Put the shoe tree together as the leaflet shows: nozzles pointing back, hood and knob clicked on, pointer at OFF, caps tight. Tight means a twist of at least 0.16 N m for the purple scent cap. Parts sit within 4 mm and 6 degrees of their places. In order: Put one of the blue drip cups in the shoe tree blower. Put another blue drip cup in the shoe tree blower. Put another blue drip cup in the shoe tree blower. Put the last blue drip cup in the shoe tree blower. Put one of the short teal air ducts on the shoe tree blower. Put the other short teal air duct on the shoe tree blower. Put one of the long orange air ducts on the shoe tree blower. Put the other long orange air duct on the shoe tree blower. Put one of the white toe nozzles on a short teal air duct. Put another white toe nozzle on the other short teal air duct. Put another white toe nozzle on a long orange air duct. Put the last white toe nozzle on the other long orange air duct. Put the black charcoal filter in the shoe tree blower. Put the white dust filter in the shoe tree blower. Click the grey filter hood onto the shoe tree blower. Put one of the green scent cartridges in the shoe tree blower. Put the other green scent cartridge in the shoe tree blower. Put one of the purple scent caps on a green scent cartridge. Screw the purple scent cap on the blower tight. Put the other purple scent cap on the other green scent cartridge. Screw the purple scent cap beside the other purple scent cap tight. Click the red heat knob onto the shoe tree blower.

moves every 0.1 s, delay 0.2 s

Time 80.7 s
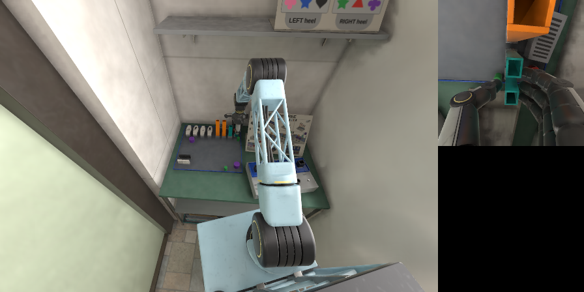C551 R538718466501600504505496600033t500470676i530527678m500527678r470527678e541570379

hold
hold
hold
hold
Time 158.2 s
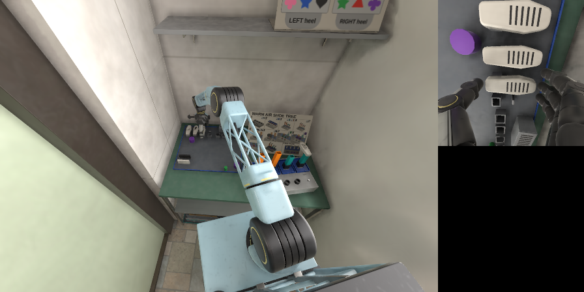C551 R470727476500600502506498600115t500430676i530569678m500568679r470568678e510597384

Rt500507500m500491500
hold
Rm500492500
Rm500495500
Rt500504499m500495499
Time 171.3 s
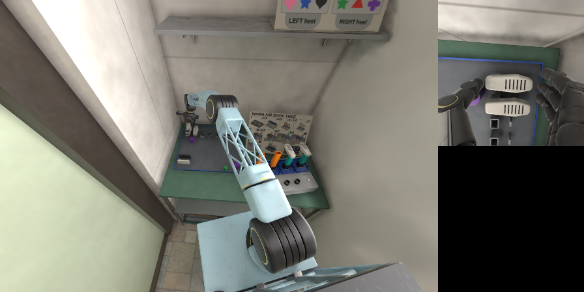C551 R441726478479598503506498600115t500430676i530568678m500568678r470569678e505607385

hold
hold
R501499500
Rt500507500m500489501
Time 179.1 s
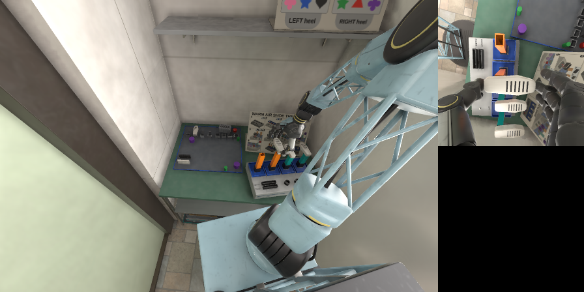C551 R587669389479598500488498599100t500437676i530568678m500561678r470569678e585518311

R501499504503501501500t500509499m500487501
R499499502502500501500
hold
hold
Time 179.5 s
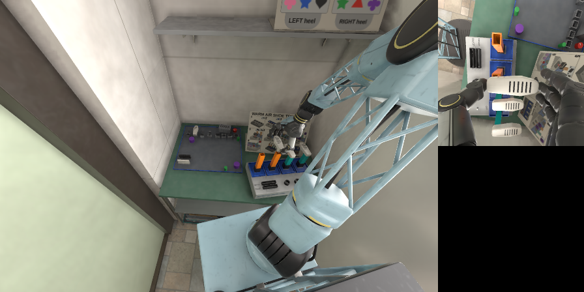C551 R587669391478597503488494599098t500442676i530568678m500564677r470569678e586518310

R500500500
hold
hold
hold
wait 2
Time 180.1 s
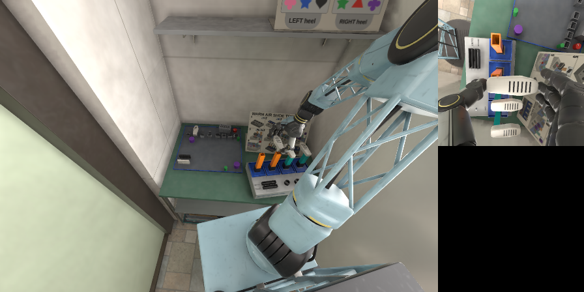C551 R587669391477597503488494599098t500442676i530568678m500563677r470569678e586518310

hold
R500502495
R500503492
R500503493
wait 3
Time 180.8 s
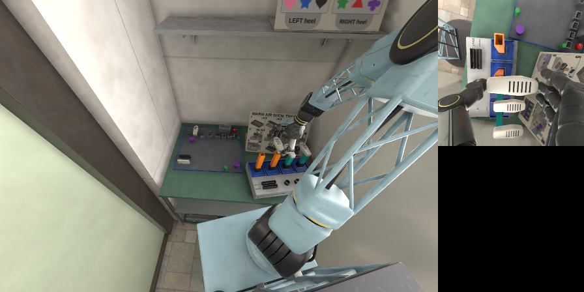C551 R587670389477597503488494599098t500442676i530568678m500563677r470569678e586518310

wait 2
R500500501
R500501501
R499504501
R499506501
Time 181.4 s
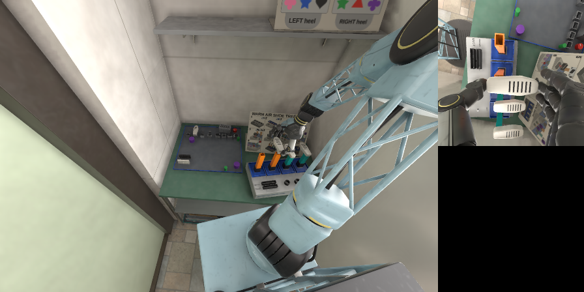C551 R587670389477597503488494599098t500442676i530568678m500563677r470569678e586518310

R499506500
R500506500
R500506500
R500506500
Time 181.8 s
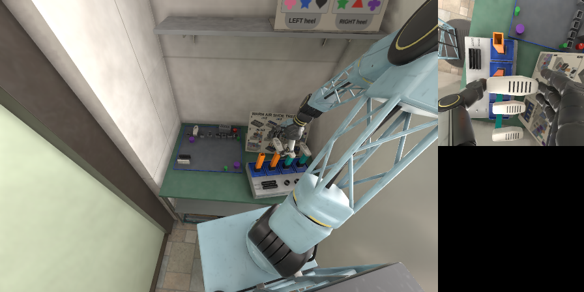C551 R587672389477597503488494599098t500442676i530568678m500563677r470569678e587518311

R499506500
R499506500
R500506501
R500506501
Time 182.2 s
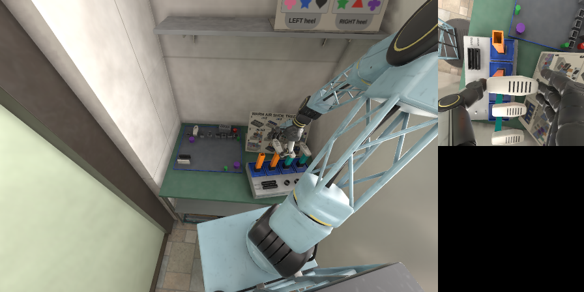C551 R586675389477597503488494599098t500442676i530568678m500563677r470569678e588520313

R500504500
Rt500494500m500491501
R500500500t500491501m500489502
Rt500490501m500489501
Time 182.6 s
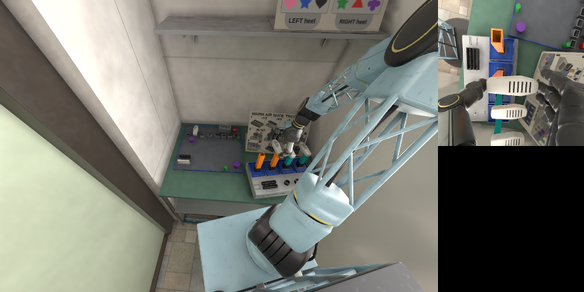C551 R587676390477597503488494599098t500441675i530568678m500563677r470569678e589520314

Rt500495501m500488501
Rt500501500m500487500
Rt500504500
Rt500505500m500488500
Rt500496500m500513500
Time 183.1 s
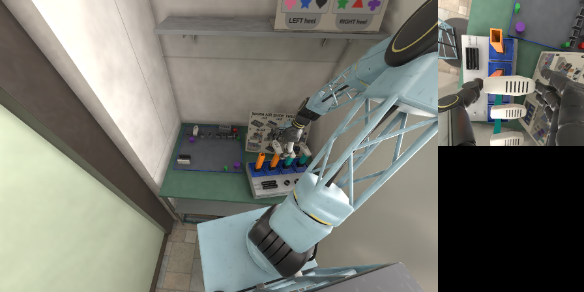C551 R587676390477597504488493599100t500433676i530568678m500557678r470569678e589520314

R500499498m500516500
Rt500495500m500516499
Rt500498500m500505499
Rm500498500
Rm500496500
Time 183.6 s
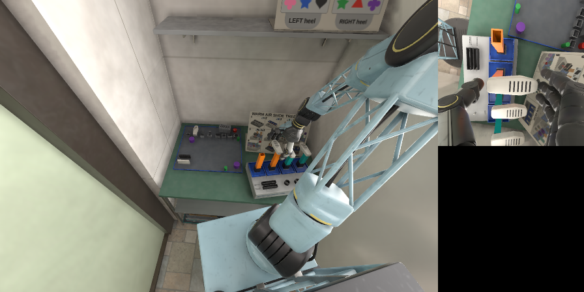C551 R587676390477597503488494599119t500430676i530568678m500572678r470569678e589520314

hold
R500499500
R500494500
R500487499
R500483499
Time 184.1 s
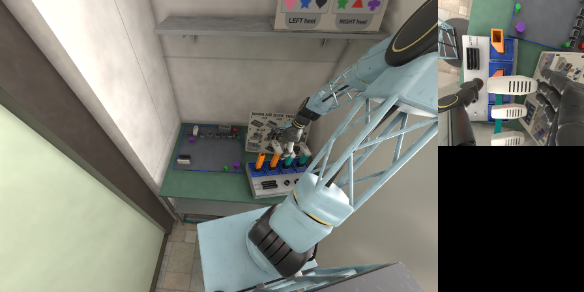C551 R587675390477597503488494599116t500429676i530568678m500569678r470569678e588520313

R500484500
R500490501
hold
hold
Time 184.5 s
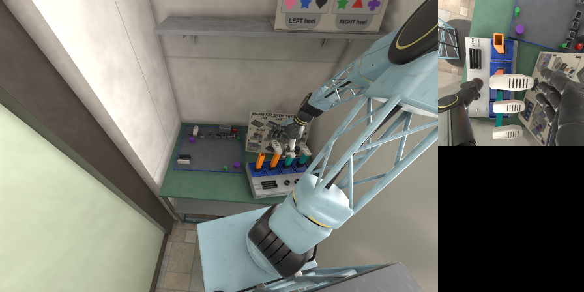C551 R587669390477597503488494599116t500429676i530568678m500569678r470569678e585517310

hold
R499490501t500502500i500498500m500497500r500497500
R495480503t500506500i500494500m500493500r500494500
R482474510500498500500t500509500i500491500m500490500r500491500
R468479517500496499500t500510500i500489500m500489500r500490500
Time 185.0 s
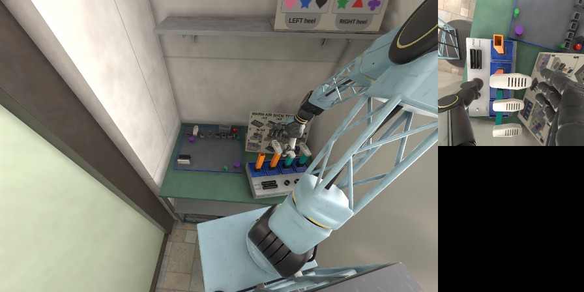C551 R586665390477597503488494599111t500431676i530566678m500566678r470566678e583516308

R455494525500492499500t500508500i500489500m500489500r500489500
R448510529500488498500t500506500i500489500m500489500r500489500
R445520533500485498500t500506500i500489500m500489500r500488500
R445522536501483497500t500507500i500489500m500489500r500488500
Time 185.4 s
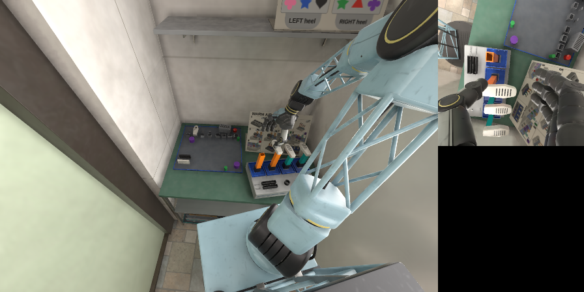C551 R570662399479598501478494597088t500440676i530553678m500552678r470553678e578516313

R446523535501483498500t500508500i500488500m500488500r500488500
R448524534501483498500t500509500i500488500m500488500r500489500
R449523533502483498500t500510500i500495500m500495500r500495500
R449521533502482497500t500511500i500495500m500495500r500495500
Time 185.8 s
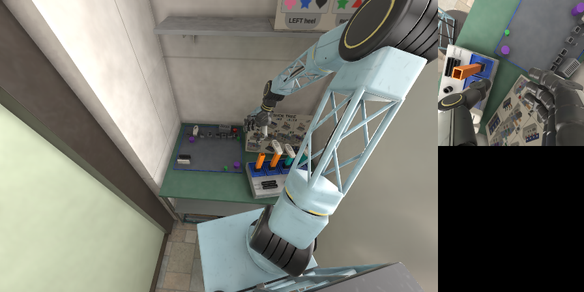C551 R549671413482598496455495589066t500449676i530539678m500538678r470539678e575525332

R449519533503482497500t500512500e483525540
R450520534503483498500t500502500m500498500
R451521534503483498500t500509498i500493499m500494499r500493499
R450521533503483498500t500503500i500499500m500499500r500499500
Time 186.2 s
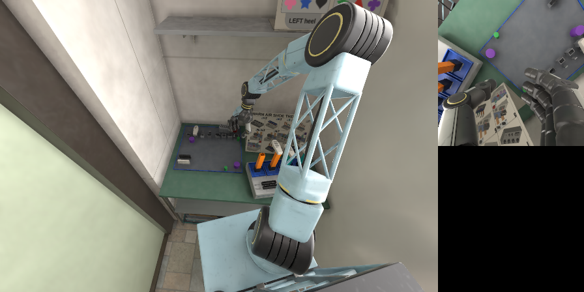C551 R528680427487599495434495575051t500460676i530535678m500534678r470535678e568535349

R447522532503482498500t500504500i500499500m500499500r500499500
R446522532503483498500i500502500m500502500r500502500
R446522533503483498500
R446521533503483498500t500501500
